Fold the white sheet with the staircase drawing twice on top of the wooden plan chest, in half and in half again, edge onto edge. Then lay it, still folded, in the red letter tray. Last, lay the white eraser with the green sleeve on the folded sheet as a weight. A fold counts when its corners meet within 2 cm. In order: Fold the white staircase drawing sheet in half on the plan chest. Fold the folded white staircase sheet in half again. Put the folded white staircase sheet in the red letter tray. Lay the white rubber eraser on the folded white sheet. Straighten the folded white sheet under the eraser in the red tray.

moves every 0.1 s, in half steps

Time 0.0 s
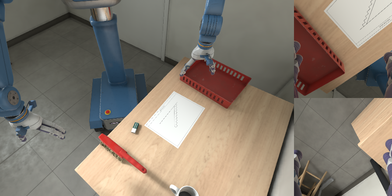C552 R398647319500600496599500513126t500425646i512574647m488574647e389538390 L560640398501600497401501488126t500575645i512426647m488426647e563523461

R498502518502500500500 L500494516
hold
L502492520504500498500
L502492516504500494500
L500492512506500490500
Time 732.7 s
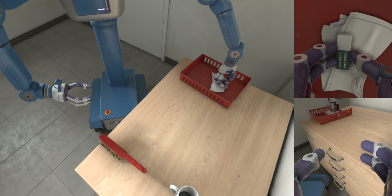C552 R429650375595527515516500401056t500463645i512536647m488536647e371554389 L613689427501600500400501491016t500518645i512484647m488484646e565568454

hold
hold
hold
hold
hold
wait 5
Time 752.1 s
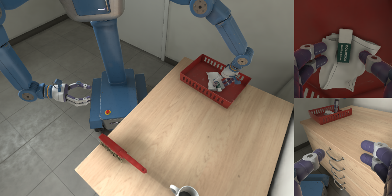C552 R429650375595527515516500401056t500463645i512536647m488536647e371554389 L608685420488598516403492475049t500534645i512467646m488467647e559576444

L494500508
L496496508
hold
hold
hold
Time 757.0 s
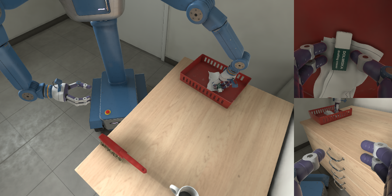C552 R429649375595527515516500401056t500463645i512536647m488536647e371554389 L607691420488598516403493475036t500520645i512467646m488467647e557582442

Lt500495501
Lt500495500
Lt500493499
Lt500492499
Lt500492499
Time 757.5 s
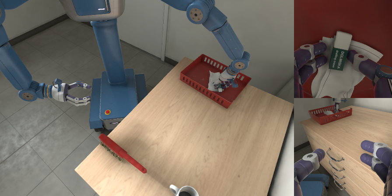C552 R429649375595527515516500401056t500463645i512536647m488536647e371554389 L607691420488598516403492475028t500513646i512467646m488467647e557582442

hold
hold
Lt500498499m500501500
hold
hold
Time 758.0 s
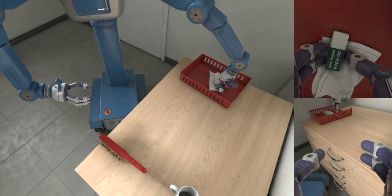C552 R429649375595527515516500401056t500463645i512536647m488536647e371554389 L607691420488598516403493475024t500508645i512467646m488466647e557582442

hold
hold
hold
Lm500492501
hold
hold
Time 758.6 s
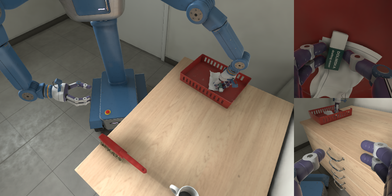C552 R429649375595527515516500401056t500463645i512536647m488536647e371554389 L607691420488598516403493475025t500507645i512467646m488463647e557582442

Lm500493500
hold
Lm500495499
hold
hold
hold
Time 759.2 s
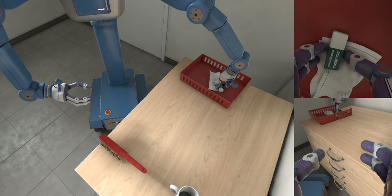C552 R429649375595527515516500401056t500463645i512536647m488536647e371554389 L607691420488598516403493475029t500507645i512467646m488455647e557582442

hold
L494490508
L494486508
L494482508
L494478508
L494474508
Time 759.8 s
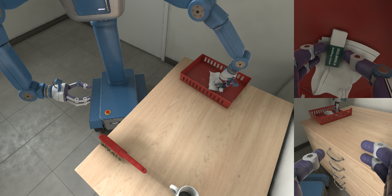C552 R429649375595527515516500401056t500463645i512536647m488536647e371554389 L607689420488598515403492475029t500507645i512467646m488454647e558579443

L494472508
L496474508
hold
L496490508
hold
R500496504
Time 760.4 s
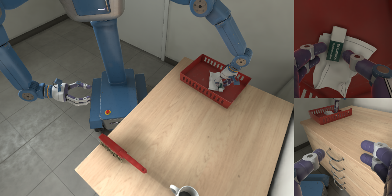C552 R429649375595527515516500401056t500463645i512536647m488536647e371554389 L607686420488598515403492475029t500507645i512467646m488454647e560575444

L494488508
L494482506
L494482506
hold
hold
Lt500505501m500495500
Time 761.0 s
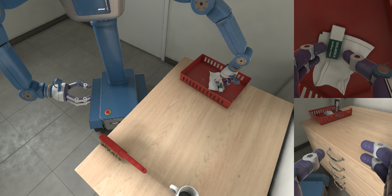C552 R429649376595527515516500401056t500463645i512536647m488536647e371553389 L607684419488598515403492475030t500508645i512467646m488454647e560573444

Lt500505500m500493500
Lt500505500m500493500
Lt500505500m500495500
L496492508t500506501
Lt500506501
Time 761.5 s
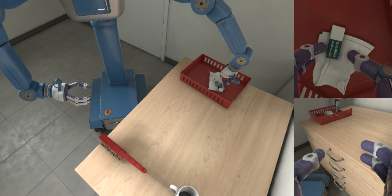C552 R429649376595527515516500401056t500463645i512536647m488536647e371553389 L607684419488598515403492475042t500516646i512467646m488446647e560573444

Lt500504500
hold
hold
hold
L500494504500492498500
L504498500500484498500
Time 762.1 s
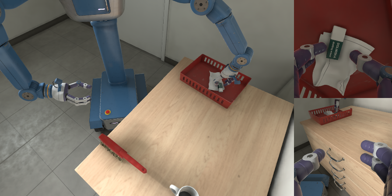C552 R429649376595527515516500401056t500463645i512536647m488536647e371553389 L607684419488598515404493472045t500519645i512467646m488446647e560573444

L506502500500482498500
L502506502500486498500
L496508506500492500500
L494508508
L492506508
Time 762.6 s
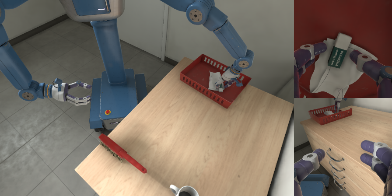C552 R429649376595527515516500401056t500463645i512536647m488536647e371553389 L609688418487598514407493464045t500519645i512467646m488446647e557583443

L490504508
L488502510
L488500510500500500500
hold
hold
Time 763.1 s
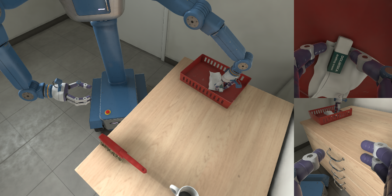C552 R429649376595527515516500401056t500463645i512536647m488536647e371553389 L609691418486598515407492464045t500519645i512467646m488446647e556589444

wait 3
L486492510
L484494510
hold
L484492510
hold
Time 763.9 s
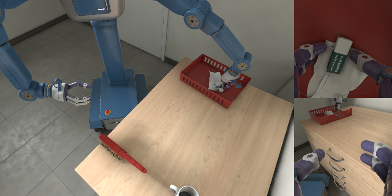C552 R429649376595527515516500401056t500463645i512536647m488536647e371553389 L609691418487598514407493464046t500519645i512466646m488446647e556588443

Li500501501
hold
hold
L486494510t500494500
hold
Lt500494500
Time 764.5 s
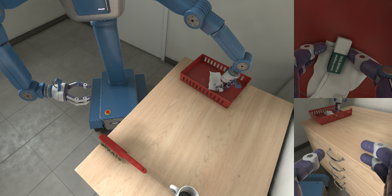C552 R429649376595527515516500401056t500463645i512536647m488536647e371553389 L609691418487598514407493464041t500514645i512467646m488446647e556588443

Lt500493499
Lt500493498
Lt500494498
Lt500496499
hold
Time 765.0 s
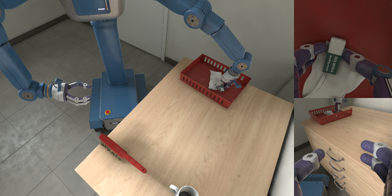C552 R429649376595527515516500401056t500463645i512536647m488536647e371553389 L609691418487598515407493464033t500506644i512467646m488446647e556588443

hold
hold
hold
L488490510
L490486510
L492478510498500500500
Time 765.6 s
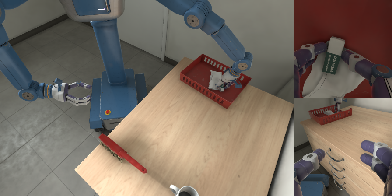C552 R429649376595527515516500401056t500463645i512536647m488536647e371553389 L609691418487598515407493464032t500506644i512467647m488446647e556588443

L492472510498500498500
L494466512498500494500
L494466512496502492500
L496468510494506492500
L498472512494508492500
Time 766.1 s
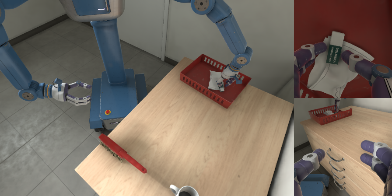C552 R429649376595527515516500401056t500463645i512536647m488536647e371553389 L609684418492599511406496467032t500506644i512467647m488446647e560573444

L498478512494506492500
L498484512494504492500
hold
hold
L498492506
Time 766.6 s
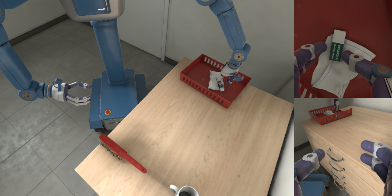C552 R429649376595527515516500401056t500463645i512536647m488536647e371553389 L609683419496600507405498470032t500506644i512467647m488446647e563566449

hold
Lt500506501m500495500
Lt500505500m500498501
Lt500505500m500498501
Lt500506500m500498500
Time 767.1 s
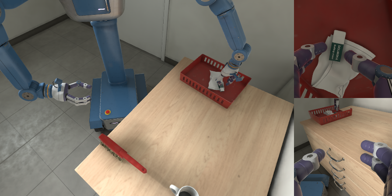C552 R429649376595527515516500401056t500463645i512536647m488536647e371553389 L609683419496600507405498470038t500510644i512467647m488443647e563566448

Lt500507501m500497500
Lt500507501m500497500
Lt500507501
Lt500507501m500497500
Lt500507501
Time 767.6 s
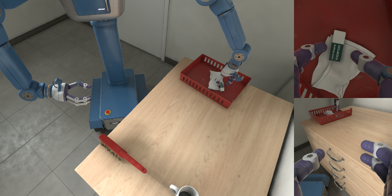C552 R429649376595527515516500401056t500463645i512536647m488536647e371553389 L609683419496600507405498470051t500522645i512467647m488439647e563566448

Lt500507500m500497500
hold
Lm500497500
hold
L496494510m500497500
L494504512498502496500m500497500
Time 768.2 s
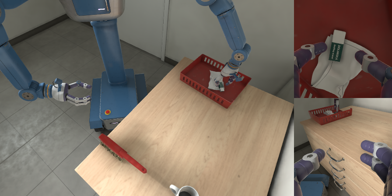C552 R429649376595527515516500401056t500463645i512536647m488536647e371553389 L609683419496600507405499470060t500528645i512467647m488434647e563566448

L490512512496504492500m500497500
L490516512496504492500m500497500
L494516510496504494500m500497499
L496516508498504496500m500496499
L498512506
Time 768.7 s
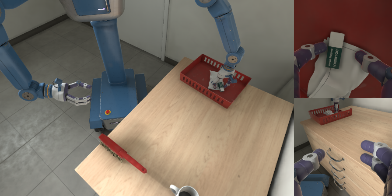C552 R429649376595527515516500401056t500463645i512536647m488536647e371553389 L608689420501600504404502474062t500528645i512467647m488428647e563568448

L498508506
L498504506m500498499
L496500506m500498499
L496496506
Lm500499500
hold
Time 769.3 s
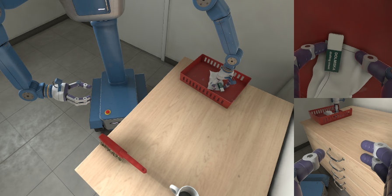C552 R429649376595527515516500401056t500463645i512536647m488536647e371553389 L608691420501600504404502474064t500527645i512467647m488425646e562570447

Lm500499500
Lm500499500
Lm500498500
L498496506
hold
L498496508
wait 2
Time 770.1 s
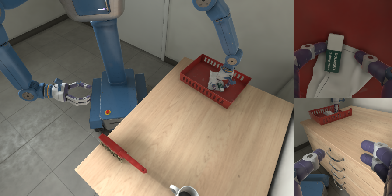C552 R429649376595527515516500401056t500463645i512536647m488536647e371553389 L608692420501600504404502474065t500527645i512467647m488423646e562570446

hold
hold
Lt500496502
hold
Lt500495501
Lt500492500
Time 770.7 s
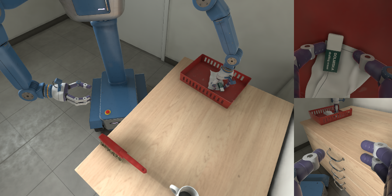C552 R429649376595527515516500401056t500463645i512536647m488536647e371553389 L608692420501600504404502474062t500524647i512467647m488423646e562570447

Lt500492499
Lt500493499
Li500503499
hold
Li500502499
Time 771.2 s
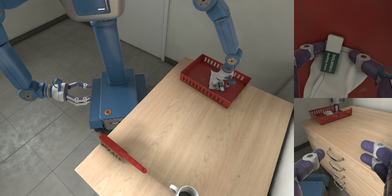C552 R429649376595527515516500401056t500463645i512536647m488536647e371553389 L608692420501600504404502474056t500517646i512466647m488423646e562570447

Li500503500
hold
Li500502500
Li500501500
hold
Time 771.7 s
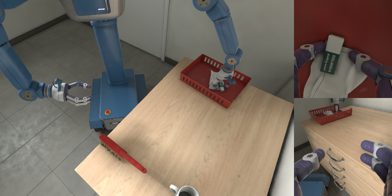C552 R429649376595527515516500401056t500463645i512536647m488536647e371553389 L608692420501600504404502474055t500517646i512466647m488423646e562570446

L500496506502498502500
L500496506506498506500
L500494504506500506500
L498494504504500504500
L498494504504500504500
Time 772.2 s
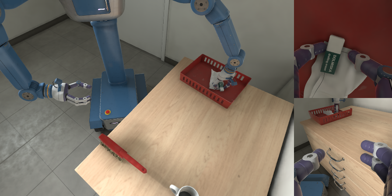C552 R429649376595527515516500401056t500463645i512536647m488536647e371553389 L608692420497600508404499473054t500516646i512467647m488423646e560574445

L496494506504500504500
L496494506504500504500
L496494506504500504500i500501500
Li500502500
hold
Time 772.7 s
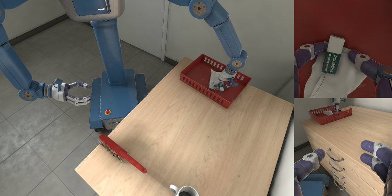C552 R429649376595527515516500401056t500463645i512536647m488536647e371553389 L608691419494599510404497473054t500516646i512467646m488423646e559577443

hold
L496492508
L496488508
L498482508
L498478506i500499500
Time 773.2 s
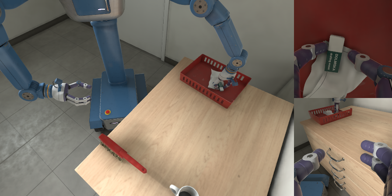C552 R429649376595527515516500401056t500463645i512536647m488536647e371553389 L608690419494599510404497474053t500516646i512469647m488423646e560575444

L498470506
L496468508
L498474508
hold
hold
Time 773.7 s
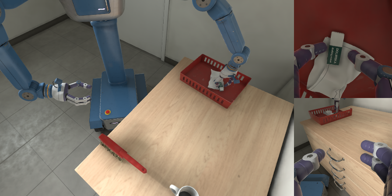C552 R429649376595527515516500401056t500463645i512536647m488536647e371553389 L608686419494599510404497473054t500516646i512468646m488423646e561570446

R500496504 L496482508
L498472508
L504470510502498500500
L510476510
L508484508
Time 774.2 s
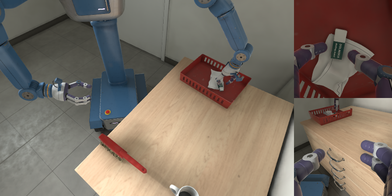C552 R430649376595527515516500401056t500463645i512536647m488536647e371553389 L610682420493599511404497473054t500516646i512468646m488423646e562568447

R500500502
hold
hold
L494468500502504496500t500515500i500493500m500522503
L490444488504508492500t500534500i500481500m500523502
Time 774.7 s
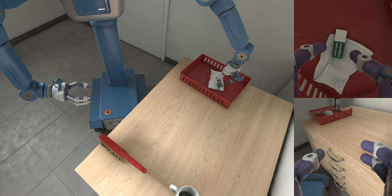C552 R430649376595527515516500401056t500463645i512536647m488536647e371553389 L610679418495599512403498475057t500524646i512464647m488435648e563566448

L477434468504510492500t500547499i500471500m500509499
L465442453502510494500t500546498i500469500m500486498
L455452441500510496500t500528499i500479500m500486500
L449462435498510498500i500487499m500490499
L443468439498508498500t500503500i500494500
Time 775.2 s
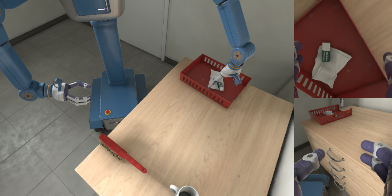C552 R430649376595527515516500401056t500463645i512536647m488536647e371553389 L600667402501599512401502485126t500575646i512428647m488427647e560554445

L435468441496508500500i500497500
L427468449496506500500i500499500m500499500
L427470457496502500500
L427470459496502500500
L429474463
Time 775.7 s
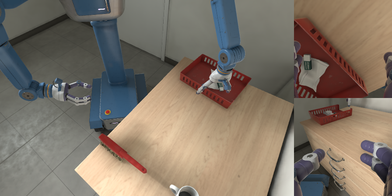C552 R430649376595527515516500401056t500463645i512536647m488536647e371553389 L581660386502600508401503490126t500575646i512426647m488426647e553545437

L440478473498502500500
L452480481
L474486492
hold
hold
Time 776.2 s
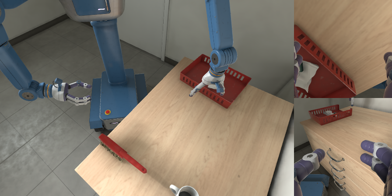C552 R430649376595527515516500401056t500463645i512536647m488536647e371553389 L572658381502600507400502491126t500575646i512426647m488426647e548540433

hold
hold
hold
hold
hold
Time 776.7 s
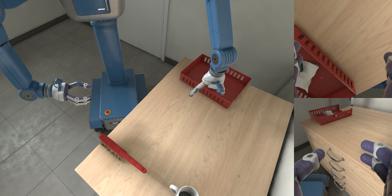C552 R430649376595527515516500401056t500463645i512536647m488536647e371553389 L572658381501600507400502490126t500575646i512426647m488426647e548540433

hold
hold
hold
hold
hold
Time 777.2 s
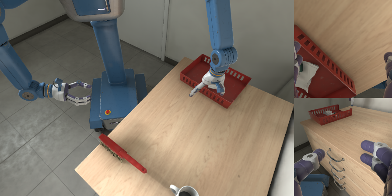C552 R430649376595527515516500401056t500463645i512536647m488536647e371553389 L572658381501600507400502490126t500575646i512426647m488426647e548540433

done
